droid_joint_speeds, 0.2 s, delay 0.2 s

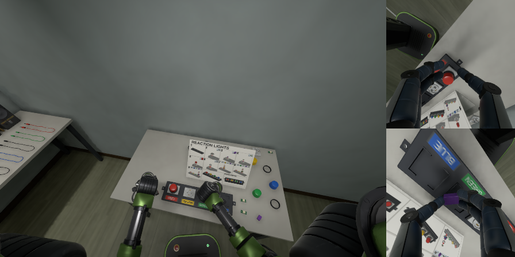R joints -29 -14 96 -41 -81 -91, 368 -143 85, 0 -2 -100, -59 81 -1, 22, tips 0 -19 144, 12 20 146, -12 20 146. L joints -10 -19 116 -23 -64 -142, 400 205 179, 0 0 -100, 92 40 0, 25, tips 0 21 145, 12 -20 147, -12 -21 147. Torso joints 841. Base. Camera 110 -5 1024, 66 -4 -75, -6 -100 0

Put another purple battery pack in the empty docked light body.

[-0.27, 0.32, -0.36, 0.10, 0.46, -0.56, 0.94, 0.000, 0.000, 0.000, 0.000, 0.000, 0.000, 0.000, 0.000, 0.000, 0.00, 0.00, 0.00, 0.00, 0.00, 0.00, 0.81, 0.000, 0.000, 0.000, 0.000, 0.000, 0.000, 0.000, 0.000, 0.000, 0.000, 0.000, 0.000, 0.00]
